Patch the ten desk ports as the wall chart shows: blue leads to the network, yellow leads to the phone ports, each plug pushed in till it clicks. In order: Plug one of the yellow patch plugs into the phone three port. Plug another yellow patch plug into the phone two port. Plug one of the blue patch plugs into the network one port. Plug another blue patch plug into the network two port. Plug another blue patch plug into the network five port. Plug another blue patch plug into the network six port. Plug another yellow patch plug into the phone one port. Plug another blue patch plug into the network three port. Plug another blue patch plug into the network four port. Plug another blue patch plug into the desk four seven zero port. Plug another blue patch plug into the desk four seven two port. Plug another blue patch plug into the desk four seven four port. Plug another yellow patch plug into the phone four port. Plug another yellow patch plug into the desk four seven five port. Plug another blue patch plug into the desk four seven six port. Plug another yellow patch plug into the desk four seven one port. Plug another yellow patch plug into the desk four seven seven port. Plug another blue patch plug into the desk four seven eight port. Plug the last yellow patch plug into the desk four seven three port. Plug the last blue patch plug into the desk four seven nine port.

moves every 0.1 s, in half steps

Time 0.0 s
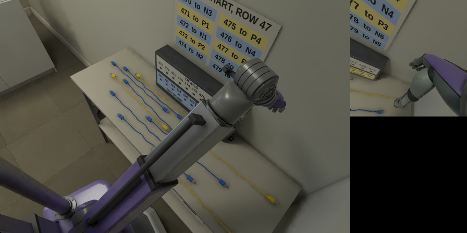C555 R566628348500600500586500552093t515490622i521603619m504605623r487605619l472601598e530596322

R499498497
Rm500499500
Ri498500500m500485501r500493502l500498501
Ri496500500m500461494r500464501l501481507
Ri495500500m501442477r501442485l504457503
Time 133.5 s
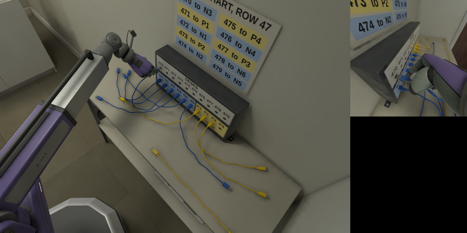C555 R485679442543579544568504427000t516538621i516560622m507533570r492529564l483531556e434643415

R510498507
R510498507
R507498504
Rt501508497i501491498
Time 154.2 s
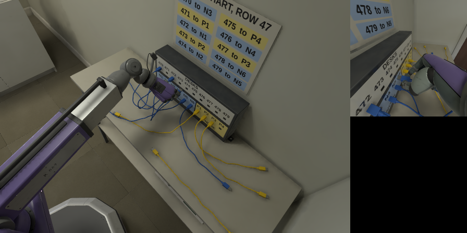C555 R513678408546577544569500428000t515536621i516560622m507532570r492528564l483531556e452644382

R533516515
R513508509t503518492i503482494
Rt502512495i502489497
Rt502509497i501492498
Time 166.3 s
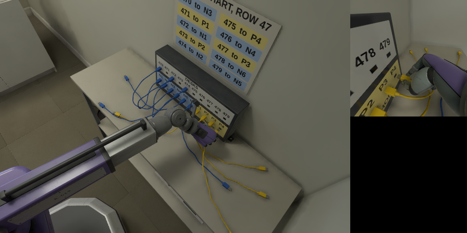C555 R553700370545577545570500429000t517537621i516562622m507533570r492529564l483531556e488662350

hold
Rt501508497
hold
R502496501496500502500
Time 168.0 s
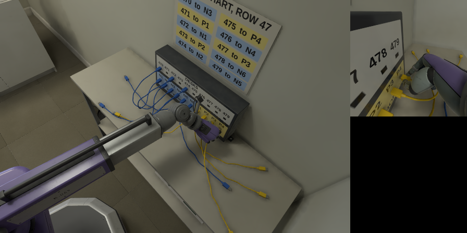C555 R555700374543580542571499429000t516539621i516562622m507533571r492529564l483531557e492661355

R508502520t505530484m500500499
R513502523
R515502525t505529484
R510502521t505530483i507465485
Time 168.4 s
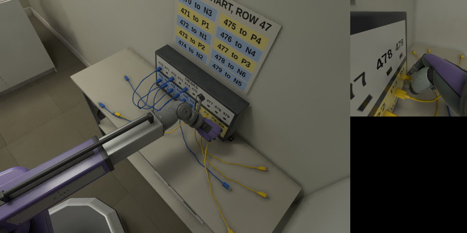C555 R557699375543580542570499429000t514540621i515564622m507533570r492529564l483531556e494661357

hold
R508504517
hold
R505504513t507526486i507465486
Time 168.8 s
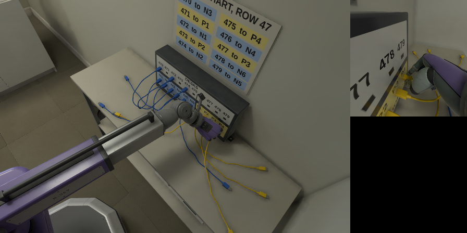C555 R557699376543580542570499429000t512542620i515565623m507533570r492529564l483531556e494661358

R501502506t507523488i506467488
R497502498t505517492i504476493
R497502498t501506498i501492499r500500499
Rt499500500i500501500r500499500l500500501
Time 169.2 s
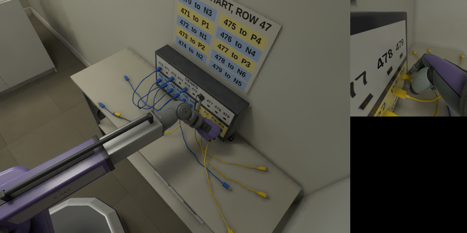C555 R557699375543580542571499429000t513541620i515565623m507533570r492529564l483531556e493661357

Rr499500500l499500500
Rt499500499i500501500r500500499l501500500
Rt499499499l501500500
Rt499497500i500502500l501500500
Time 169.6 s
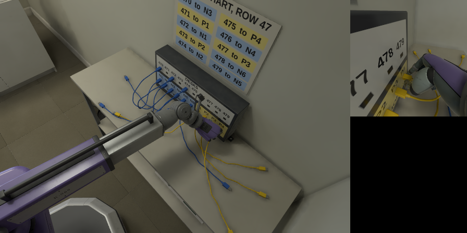C555 R557700376543580542571499429000t512539620i515568623m507533570r492528564l483531556e493661357

Rt500490501i500505500m500500504r500500503l500500504
Rt502489502i500506500m500501506r499501506l500500508
Rt503491501i500503500m500502511l500500506
Rt503494501i500499500m500501506r499502508l500501509
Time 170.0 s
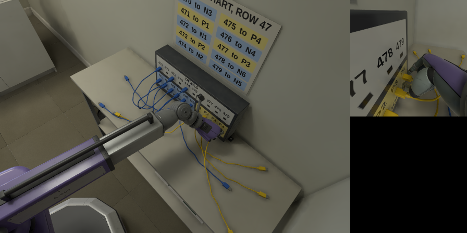C555 R557700375543580542571499430008t514531621i515573623m507534579r492529571l482530562e493661356

Rt502494501i500497500m500500507r500502506
Rt501494501i500497500m499501506
R502498494t501493502i500497500r500501503l500502504
R502494489t500497501i500496500m500502504l500501503
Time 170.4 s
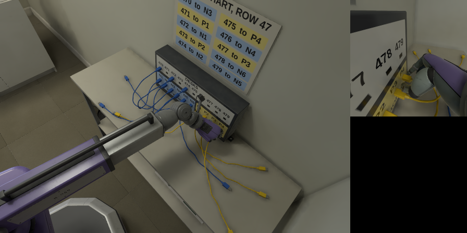C555 R557700375543580542571499430010t516527622i515569623m506535585r492531578l482532569e493661356

R489472480500502500500
R473450465500508500500m500501501
R466452436498522499500t499501500
R474470410499536497500
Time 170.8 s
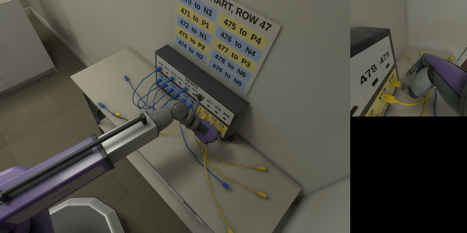C555 R552692365547580538563499423009t515527622i515567623m506536587r491531579l482532570e489655352

R485494391499550497500
R494514377499560497500t500501500
R499524374499564497500
R501526370499564497500
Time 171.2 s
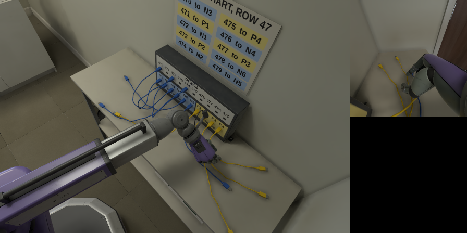C555 R552694339560578516527499404009t515528622i515567623m506536587r491531579l482532570e489657345

R499524374498564499500
R499526374497566498500
R499528374498566499500
R500526372499564497500
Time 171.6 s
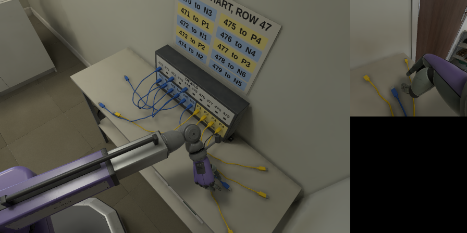C555 R552700312562577487482499402008t515528622i515567623m506536587r491531579l482532570e499662336

R500522375499564497500
R500522375498566499500
R502520376500564500500
R503520379500562500500
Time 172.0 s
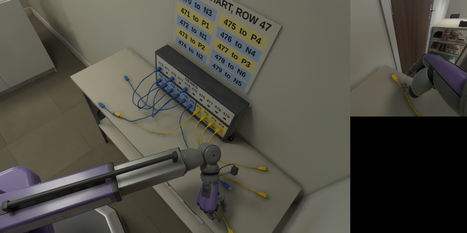C555 R552704286551577462441500419008t515528622i515567623m506536587r491531579l482532570e514666323

R501516402500550500500
R500514432500536500500
R500508464500520500500
R500502486
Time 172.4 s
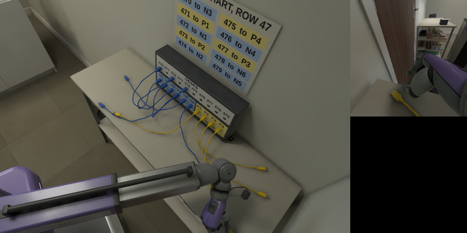C555 R552707274542577452425500434008t515528622i515567623m506536587r491531579l482532570e525669312

hold
hold
R522508507500506500500
R543520512498510499500
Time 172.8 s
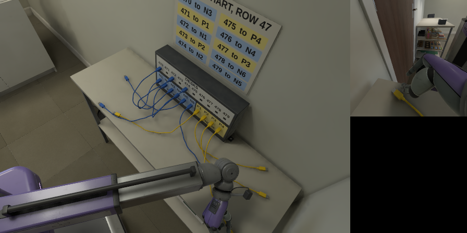C555 R554708274541577450423500436008t515528622i515567623m506536587r491531579l482532570e527670312

R546530514498510499500
R535532512500506500500t500502500i500499500
R522530507
R509528504i500499500
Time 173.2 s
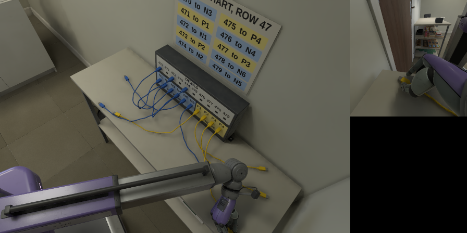C555 R561715277539576448420499439007t515530622i515566623m506536587r491531579l482532570e538676315

R502518501
hold
hold
Rt499501500i500498500
R501500498500502500500t499505500i501495499
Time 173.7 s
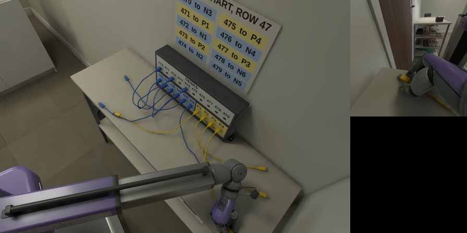C555 R561717277539576449421499439005t516530622i515565623m506536587r491531579l482532570e538678315

hold
R499500497500500500500t498505500
Rt498501500i499505501
Rt499508497i500497500m500500498r500499497l500500499
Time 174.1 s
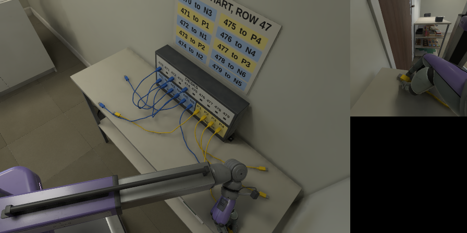C555 R561717277539576448420500440001t517533623i516563622m506536587r491531579l482532570e538678316

Rt500516493i502487497m500498496r500499496l501499497
Rt501521491i503480494m500498496r500499496l502499496
Rt500512496i502488497m500498496r500499496l502500496
Rt500507498i501492498m500498496r500499496l502500496
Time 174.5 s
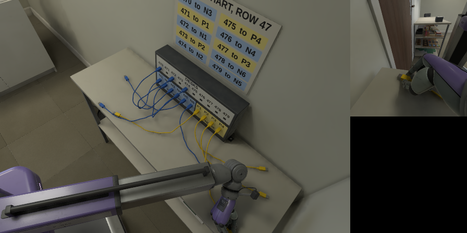C555 R561717277539576448420499440000t516538621i516563622m506534582r492530574l483531565e538678315

Rm501499496r500499496l501499496
Rm501499496r500499496l501499496
Rm500499496r500499496l500499496
R499494502m500499496r500499496
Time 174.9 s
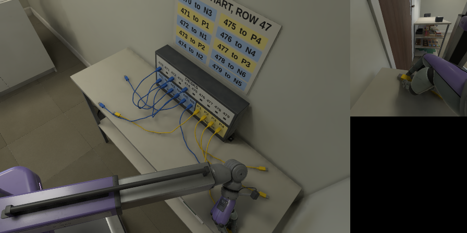C555 R561717277539576448420499440000t516537621i516563622m507533577r492529570l484530560e538678315

R498472513500498500500m500499496r500499496l500500498
R494450530500492500500m500499496r500499496l500501498
R481454560500478500500
R466470586500464500500t501508498m500500497r500500497l500501499
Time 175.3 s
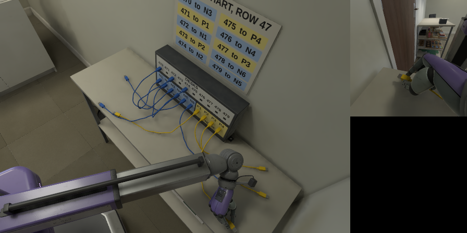C555 R559709286544577453427499431000t516537621i516563622m507532573r492528566l483531557e534672321

R459472600500458500500
R456466603500456500500m500501498r500501498
R458464602500454500500t502510496i501489497r500501498
R458464602501454498500t502508497i501492498r500501497
